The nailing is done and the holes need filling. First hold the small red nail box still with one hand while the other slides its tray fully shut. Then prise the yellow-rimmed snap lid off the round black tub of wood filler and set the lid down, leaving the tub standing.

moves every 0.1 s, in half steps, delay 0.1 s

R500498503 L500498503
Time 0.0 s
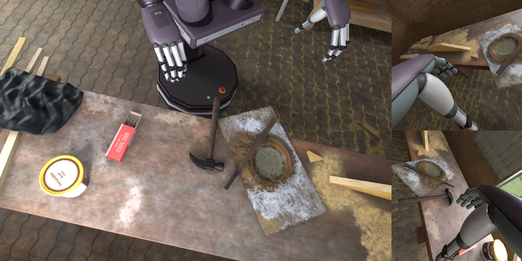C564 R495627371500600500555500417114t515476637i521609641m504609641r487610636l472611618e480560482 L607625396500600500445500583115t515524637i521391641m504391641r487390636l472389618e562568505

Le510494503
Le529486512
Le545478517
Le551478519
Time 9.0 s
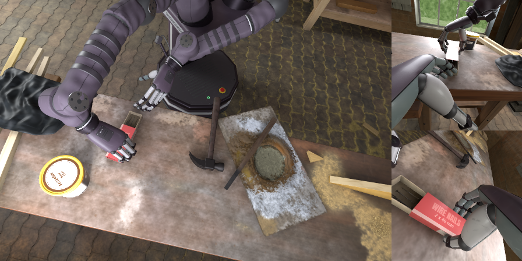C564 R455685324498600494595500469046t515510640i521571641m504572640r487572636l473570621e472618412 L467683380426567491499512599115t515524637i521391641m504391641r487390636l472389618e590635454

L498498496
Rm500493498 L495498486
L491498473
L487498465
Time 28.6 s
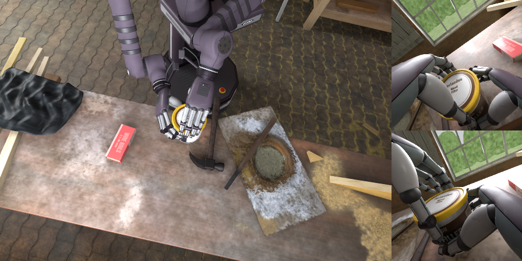C564 R512681347576541449453480414096t516490640i522604640m504600641r487595636l473599621e458590438 L512668347487598484522519596114t515517640i521389639m504388640r487389636l472394621e577612460

L500484503
L500482503
L500480503501500498500
L500480503504500498500
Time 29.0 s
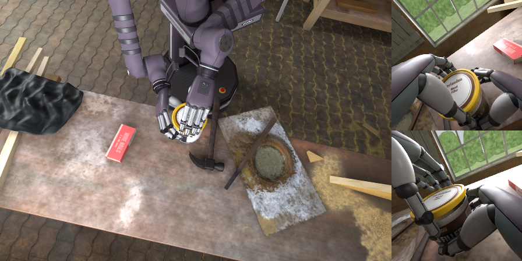C564 R512681347576541449453480414096t516490640i522604640m504600641r487595636l473599621e458590438 L512666347487598483523519595114t515517640i521389639m504388640r487389636l472394621e577611461

L500484503
hold
hold
Rt498529501m501491500
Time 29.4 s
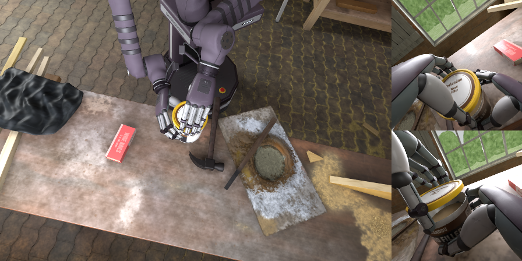C564 R512681347576541449453480414096t516490640i522604640m504600641r487595636l473599621e458590438 L512663347488598485523517596114t515517640i521389639m504388640r487389636l472394621e575612461

Lt497472505i499514503
L502496504
R500492503 L502484507
R500486503 L503472510
R497480500 L503460512
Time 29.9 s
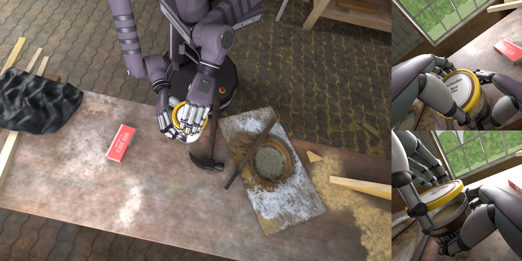C564 R512681347576541449453480414096t516490640i522604640m505600641r487595636l473599621e458590438 L512662347488598485523517596115t514517640i521388639m504387640r487389636l472394621e575611461

R492472497497502500500 L503456515
R481466485497504500500 L505458516
R469464474497506500500t507528501r500496500 L505464516
R452464458497508500500t510529502m500490500 L506472512
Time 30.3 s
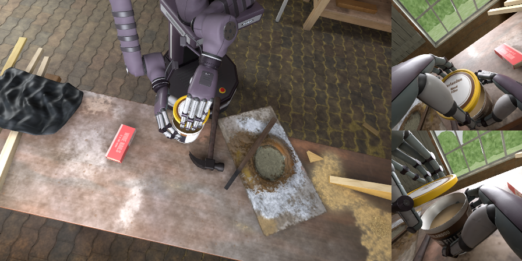C564 R511678346575541448452480414096t509490640i522603641m505601641r487596636l473599621e459587440 L513656349488598485523518596115t514517640i521388639m504387640r487389636l472394621e577607462

R437466444499512502500 L504482508
R425468430500516500500t509529501r500499500 L499490504500498503500t500472505i498514502m502518501r501507502
R421470422500516500500e489518491 L498496503502494504500
R418476420497518500500 L494502501502490507500
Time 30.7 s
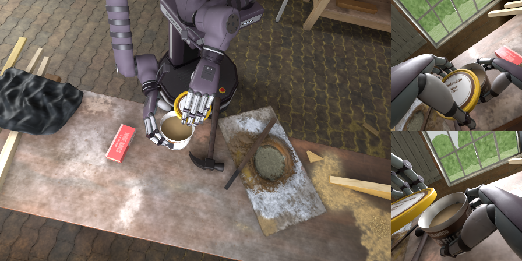C564 R500673336571542444447480418096t512490640i521603641m504600641r486595636l473599621e460586441 L513652350488598485522517596115t514517640i521388639m504387640r487389636l472394621e577605463

R418480420497518500500 L493508500506486509500
R418482420497518500500t508529501 L488516499506482512500
R420482421500518500500 L488524499507480513500
R416486423500518500500e485544473 L487540500507480513500
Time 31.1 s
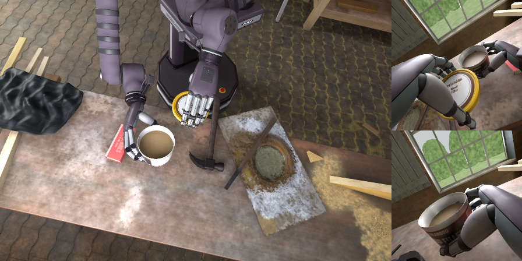C564 R485671320565541436439479424096t513490640i521603641m504600641r486595636l473599621e458591438 L512653349484598487514516598114t515516640i521388639m504387640r487389636l472394621e575607463

R413490426499518502500e482548474 L488550499506480515500
R408492432499518502500 L487560497506480515500
R405490437497518500500 L487564497505480514500
R399490448497518500500 L488566499506482512500r502508501
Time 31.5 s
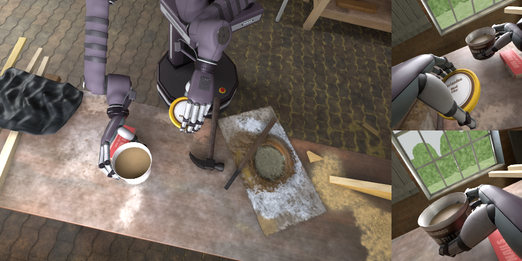C564 R469670305558542430431480430096t515490640i521603641m504600641r486595636l473599621e455598433 L509662348476596489500512599114t515516640i521388639m504387640r487389636l472394621e573610462

R393492456497518500500 L490564500506482512500e489540489
R388496472499518502500 L492562501506484509500e487540490
R387500484500518500500 L493556502504486508500
R390506499500518500500 L495548504502490507500
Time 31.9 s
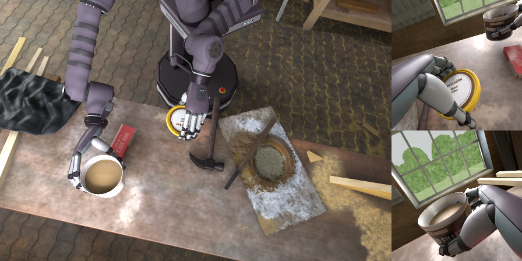C564 R450671296551541424424479438096t515490640i521603641m504600641r486595636l473599621e452606430 L506674347471595489488507599114t515516640i521388639m504387640r487389636l472394621e571616460

R400510509499516502500e473540502 L498540503
R416516514497514500500e476536505 L500532503500498503500
R435518516497510500500 L502524504
R453520515500508500500t508529501 L502518504
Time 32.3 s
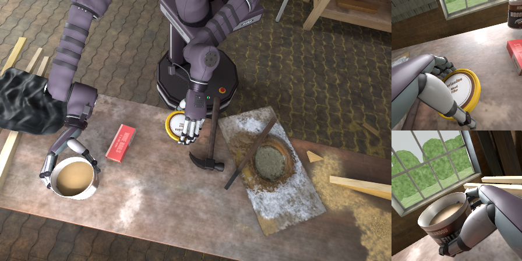C564 R431674296543542420419479445096t515490640i521603641m504600641r486595636l473599621e448613430 L505683347468594489483506598114t515516640i521388639m504387640r487389636l472394621e569619459

R469520514500506500500 L501514506
R481516511 L501508506
R491512508t506529501i500480501m500491499r501500500 L501504506
R496508505 L502502504
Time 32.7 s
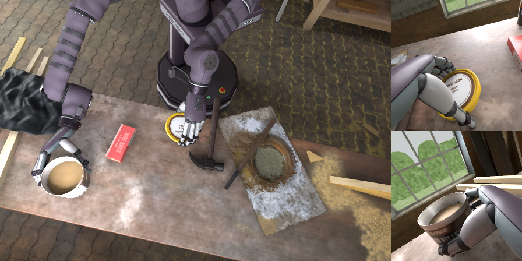C564 R424679297540542418417480449096t516490640i521603641m504600641r486595636l473599621e447616430 L505686347468594489483505598114t515516640i521388639m504387640r487389636l472394621e569620459

R499504504
hold
hold
R502500504t504529501m500491500
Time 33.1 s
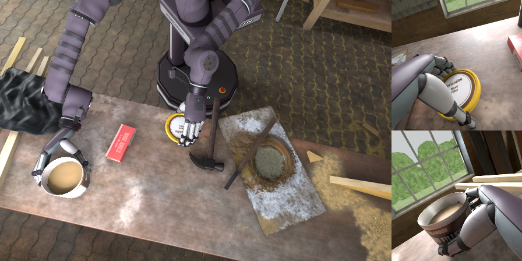C564 R424681298540541418417479449096t517490640i521603640m504600640r487595636l473599621e446618430 L505686347468594489483505598114t515516640i521388639m504387640r487389636l472394621e569620459

R502504504t503522502i500485501m500493500 Lt499479504i498510502m501513501r501506501l500499500
Rt501507501i500495501m500498500 L500498503t499493502i499503501m500505501r500502500
Rt500499500i500501500m500501500r500501500l500501500 Lt500501500i500499500m500499500r500499499
Rt499497500i500503500m500503500r500504500l500504500 L500496503t500503499i500497498m500497498r500497498l500498499
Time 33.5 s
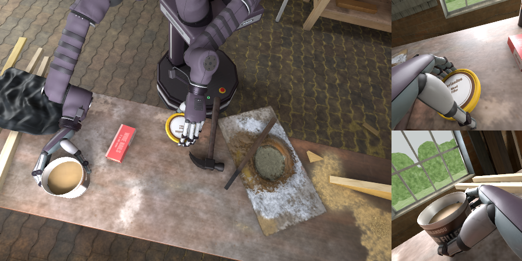C564 R424681298540541418417479449098t517489640i521604640m504600640r487595636l473599621e446618430 L505686347468594489483505598115t515518640i521387639m504387640r487389636l472393620e569621459

R502500504t500497501i500505500m500505500r500506500l500502501 L500494503t500503499i500495496m500495496r500495497l500496498
Rt499490498i500505500m500510500r500513500l500507499 L500492503t500516492i500489492m500493493r501491494l499491495
R499494504t499490497i500502500m500507500r500511500 L499490504t500517491m500493494
R497492510l500505498 L501486506t500509495i500497499m500499499r500498498l499494496
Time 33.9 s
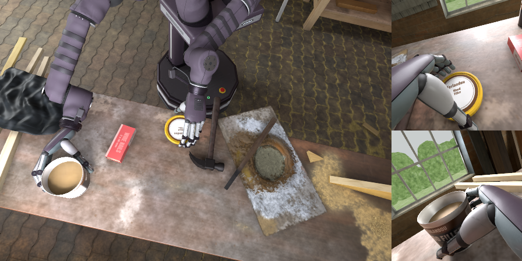C564 R424681298540541418417479449113t516482640i521610640m504609641r487606636l473606621e446618430 L505686347468594489483505598115t516530635i521378633m504380634r487381631l472387617e569621459

R495490516l500504498 L501480506i500505504m500503502r500501501l500495497
R488484529t499498499 L502466504
R483478542 L502448504
R473466558 L503426510
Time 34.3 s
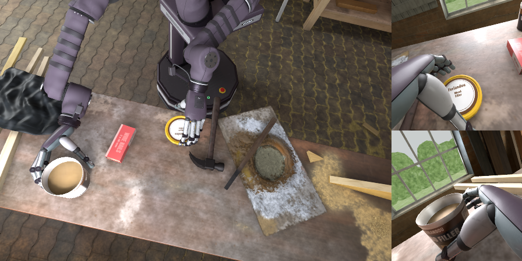C564 R422680301540541418416479449114t515476637i521609640m504610641r487610636l472611618e446616431 L505682347468594489483505598115t516534632i521381635m504382635r488380631l471382614e569619459

R468460571 L507408518500500500500
R465446579 L513402530
R464438580 L515402539e533434520
R467430576 L519412545
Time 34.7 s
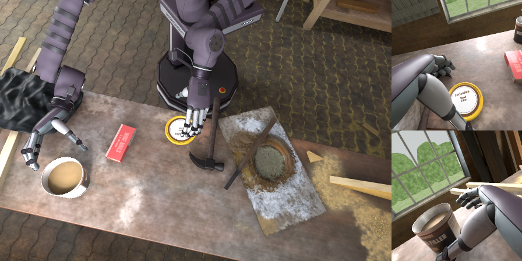C564 R416672313539541418416479449114t515475637i521609640m504610641r487610636l472611618e445607438 L507667350468594489483505598115t516534632i521381635m504382635r488381631l471382614e571611462

R472428567 L520424546
R478436551 L518444542
R485450536 L514460534
R493470520 L509478522
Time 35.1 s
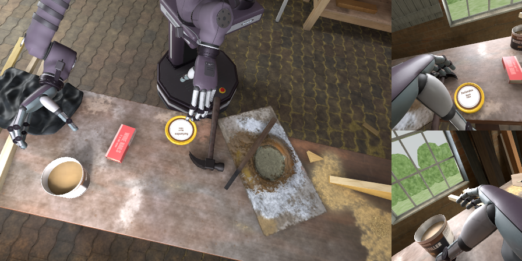C564 R411661324540541418416479449114t515475637i521609640m504610641r487610636l472611618e447595446 L510654358468594489483506598115t516534632i521381635m504382635r488381631l471382614e579599466

hold
hold
hold
hold
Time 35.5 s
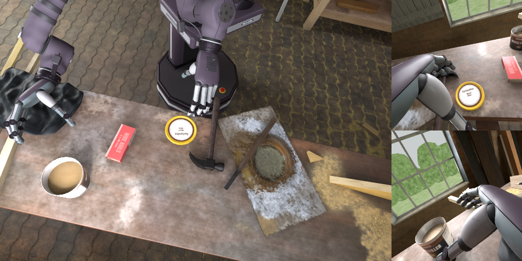C564 R410658325540541418417479449114t515475637i521609640m504610641r487610636l472611618e448592448 L510652359468594490483505598115t516534632i521381635m504382635r488381631l471382614e580596468

hold
R500498503
hold
hold
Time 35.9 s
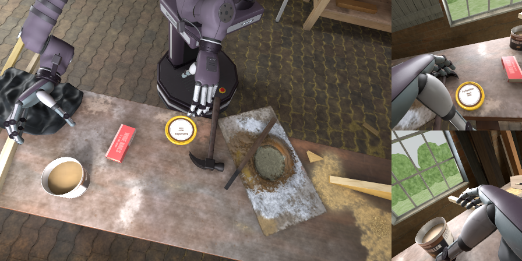C564 R410658325540541418417479449114t515475637i521609640m504610641r487610636l472611618e448592448 L510652359468594490483505598115t516534632i521381635m504382635r488381631l471382614e580596468

hold
hold
hold
hold
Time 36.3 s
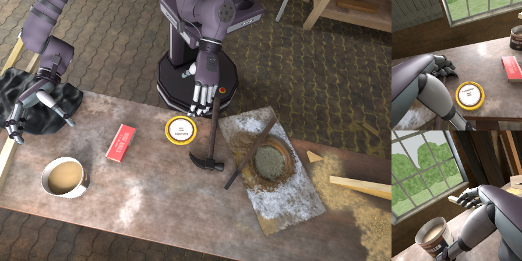C564 R410658325540541418417479449114t515475637i521609640m504610641r487610636l472611618e448592448 L510652359468594490483505598115t516534632i521381635m504382635r488381631l471382614e581596468

done
